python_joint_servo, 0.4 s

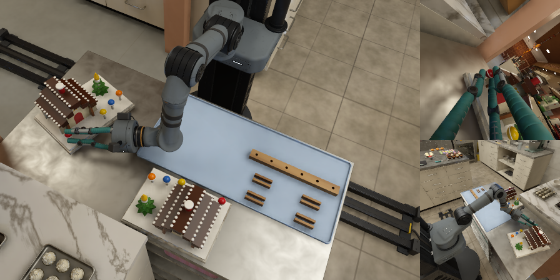R joints -18 18 62 102 -137 93 -139, 689 -224 68, 37 -92 -11, 14 -6 99, 22. Torso joints 654. Base. Camera 1060 332 1008, -50 -16 -85, -43 90 8
arm.servo_j([-0.313, 0.312, 1.085, 1.775, -2.397, 1.622, -2.432])
arm.gripper.move(0.022)
torso.move(0.654)
base.move(0.000, 0.000, 0.000)

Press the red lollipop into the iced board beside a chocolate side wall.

arm.servo_j([-0.311, 0.309, 1.102, 1.767, -2.400, 1.626, -2.425])
arm.gripper.move(0.013)
